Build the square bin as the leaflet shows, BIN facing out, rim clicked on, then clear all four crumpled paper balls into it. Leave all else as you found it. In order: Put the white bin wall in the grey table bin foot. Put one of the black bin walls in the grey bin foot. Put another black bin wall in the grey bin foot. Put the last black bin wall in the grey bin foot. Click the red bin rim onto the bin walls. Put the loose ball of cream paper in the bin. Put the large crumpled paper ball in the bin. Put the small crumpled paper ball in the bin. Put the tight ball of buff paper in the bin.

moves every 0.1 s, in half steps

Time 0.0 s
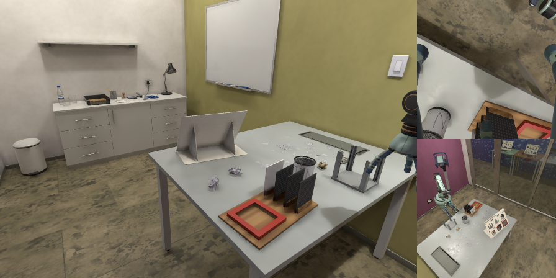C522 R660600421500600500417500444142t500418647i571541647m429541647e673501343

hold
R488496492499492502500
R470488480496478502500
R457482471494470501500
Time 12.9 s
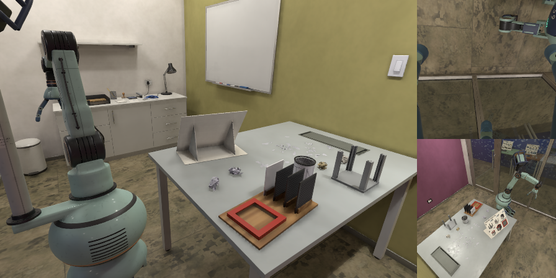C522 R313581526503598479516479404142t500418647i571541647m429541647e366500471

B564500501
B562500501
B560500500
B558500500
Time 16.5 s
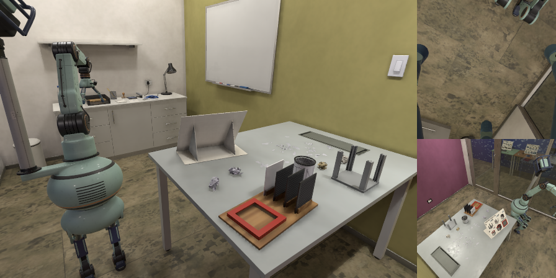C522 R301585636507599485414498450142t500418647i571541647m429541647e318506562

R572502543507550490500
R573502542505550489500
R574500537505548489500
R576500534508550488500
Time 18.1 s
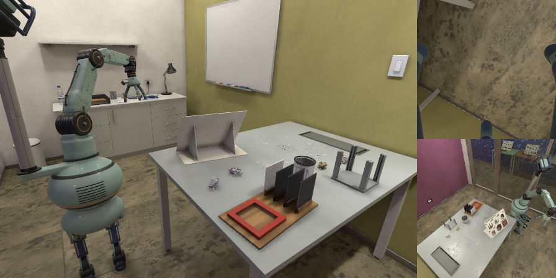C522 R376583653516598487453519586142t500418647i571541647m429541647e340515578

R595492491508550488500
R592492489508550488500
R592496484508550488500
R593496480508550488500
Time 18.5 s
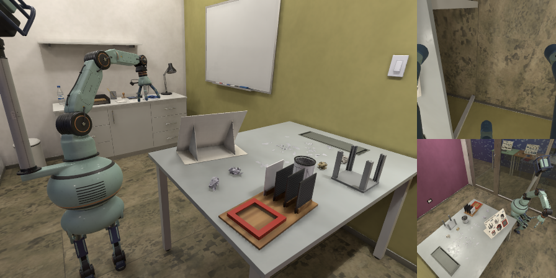C522 R397582650519597486492516598142t500418647i571541647m429541647e348517580

R590496476508548488500
R590494473508548488500
R593494468508550488500
R594494464508550488500
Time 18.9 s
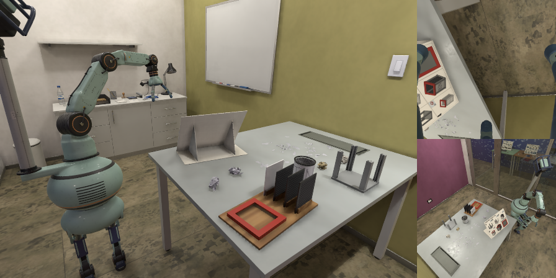C522 R418580644521597484530509595142t500418647i571541647m429541647e357520580

R592494460508550488500
R589492453508550488500
R585494448508550488500
R584494446507550486500
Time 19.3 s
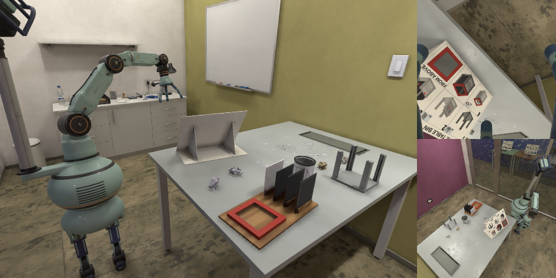C522 R437579633522596482564500576142t500418647i571541647m429541647e367522578

R584494443507550486500
R582492442508550488500
R583488437508550488500
R581488436507548486500
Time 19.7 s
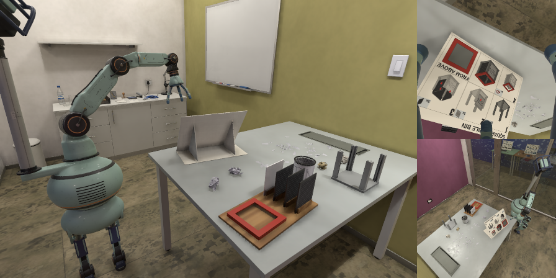C522 R456577619523595478588489546142t500418647i571541647m429541647e376524574

R572490440506544487500
R542494463504528493500
R514498490
hold
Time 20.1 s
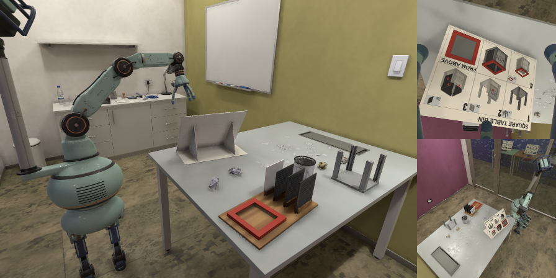C522 R464575612523595477594484530142t500418647i571541647m429541647e382526572

hold
R456508548499488502500
R411514594499474504500
R384512605498470503500
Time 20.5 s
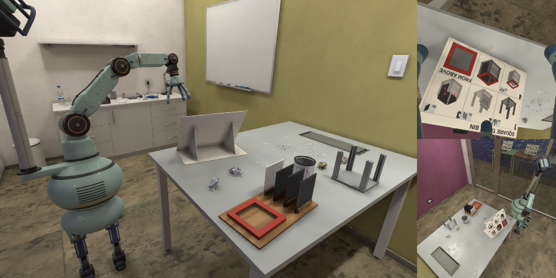C522 R451577626524595479590486542142t500418647i571541647m429541647e377525576

R377508594498470503500
R372510580498470506500
R369512574500470507500
R366512572500470507500
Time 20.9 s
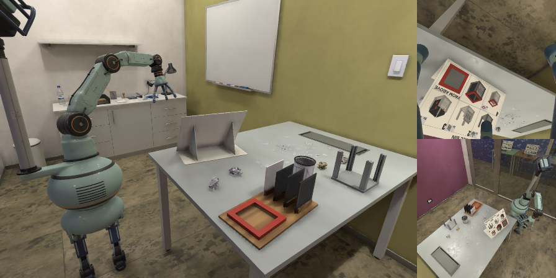C522 R422580644526595484578489562142t500418647i571541647m429541647e362521580

R364510568498468506500
R364510553498470506500
R357510542500470507500
R356508532500470507500
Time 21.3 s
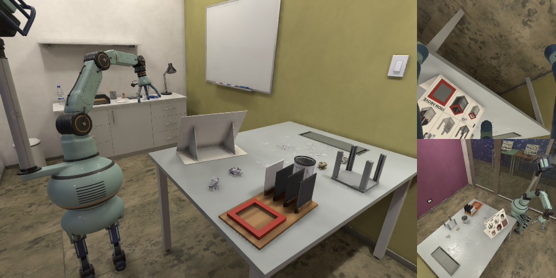C522 R391582655525596489562493578142t500418647i571541647m429541647e347518581

R360506522498470506500
R364508513498470506500
R364508506500470507500
R361506499500470507500
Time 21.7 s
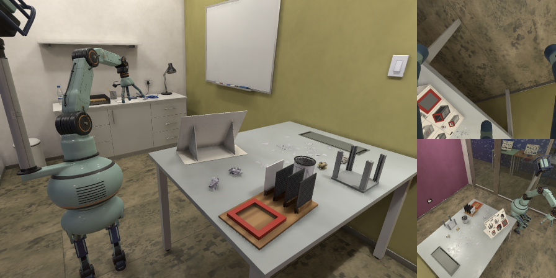C522 R360584658524597494542496591142t500418647i571541647m429541647e334514577

R366504492497472508500
R366506485497472508500
R364506477497470508500
R369502466499470509500
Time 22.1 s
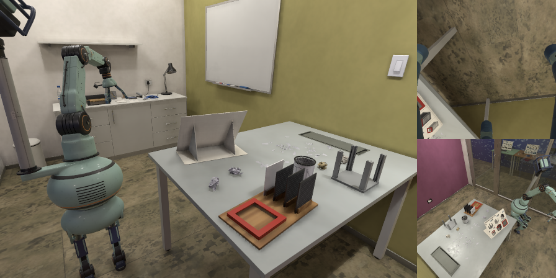C522 R330585654520598497521499598142t500418647i571541647m429541647e324510571

R375500460499470509500
R380500456497470508500
R387500453497472508500
R394502446497472508500
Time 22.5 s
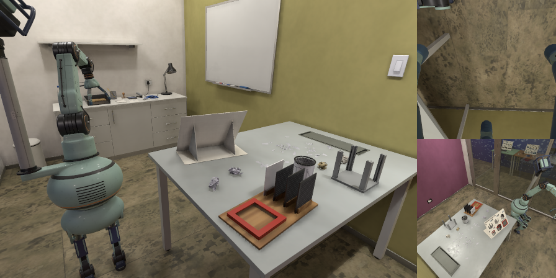C522 R304585644516599500498500600142t500418647i571541647m429541647e318507563

R395504437497470508500
R400502433497470508500
R403500428497472508500
R409498420497472508500
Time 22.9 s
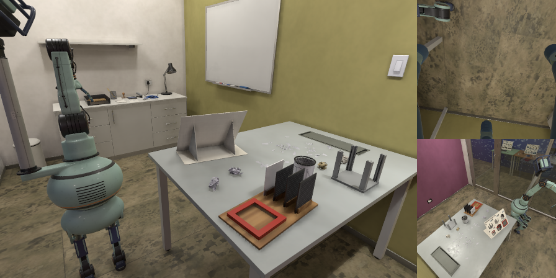C522 R281586628511599502475501597142t500418647i571541647m429541647e315503554

R415498415497470508500
R423498410497470508500
R430498410496472509500
R438496409496472509500
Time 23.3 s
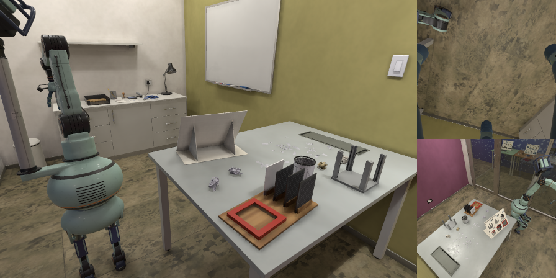C522 R264585608505600503454500589142t500418647i571541647m429541647e316500545

R446494409496470507500
R451492405496470507500
R460492408496474507500
R480494443497484505500
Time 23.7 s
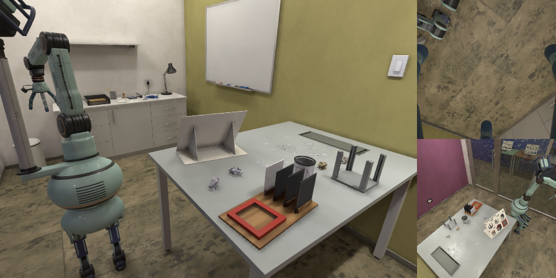C522 R254584588501600502437499577142t500418647i571541647m429541647e321497538

R493498481
hold
R501500503
hold
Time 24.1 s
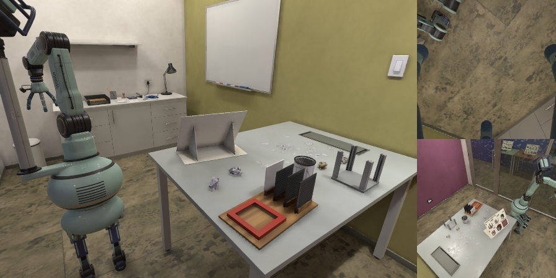C522 R254583588500600501436500577142t500418647i571541647m429541647e322497537

hold
B499500500
B497500500
B493500500
B489500500
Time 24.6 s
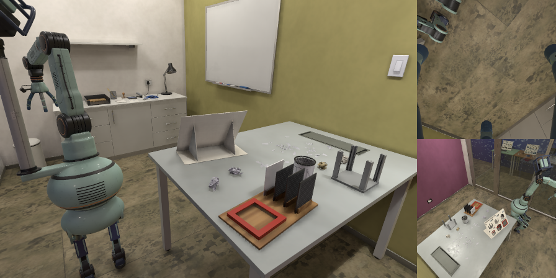C522 R255584587500600501436500577142t500418647i571541647m429541647e322497536

B485500500
B482500500
B478500500
B474500500
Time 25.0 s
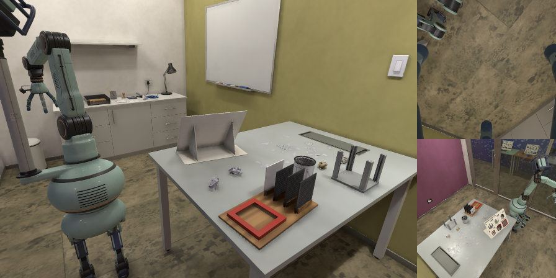C522 R259583580500600501436500577142t500418647i571541647m429541647e327497530

B471500500
B468501500
B464501500
B461500501
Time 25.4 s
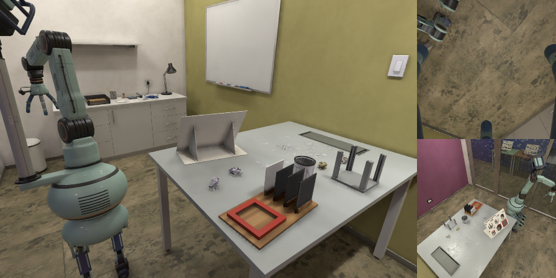C522 R267584568500600500436500577142t500418647i571541647m429541647e335497518

B458500501
B455500500
B452500500
B449501500
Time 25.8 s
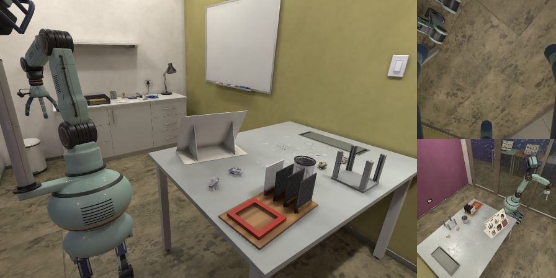C522 R278583552500600501436500577142t500418647i571541647m429541647e346497502

B446501500
B443500500
B442500501
B438500501
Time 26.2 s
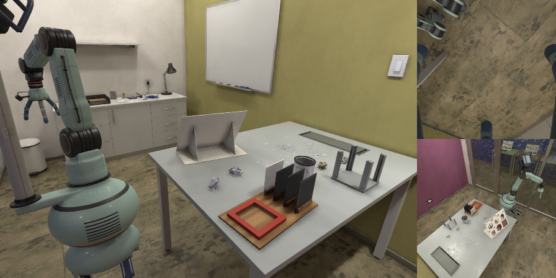C522 R292584531500600500436500577142t500418647i571541647m429541647e359497481

B437501500
B435501500
B433501500
B432500500
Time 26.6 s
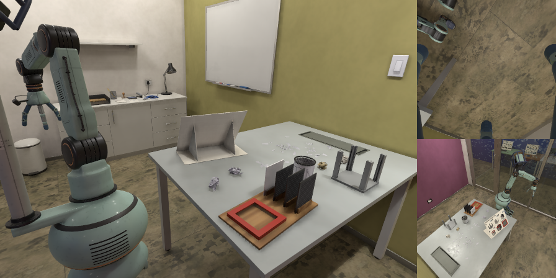C522 R308583507500600501436500577142t500418647i571541647m429541647e375497457

B429500500
B428500501
B429501501
B428501500
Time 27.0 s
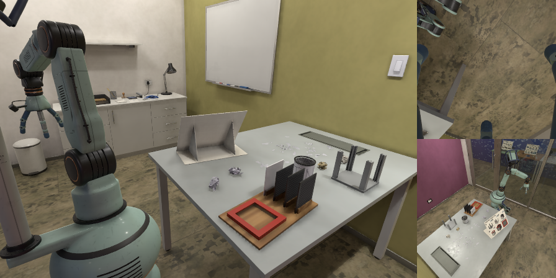C522 R326583480500600501436500577142t500418647i571541647m429541647e393497431

B426501500
B425500500
B425500501
B425500501
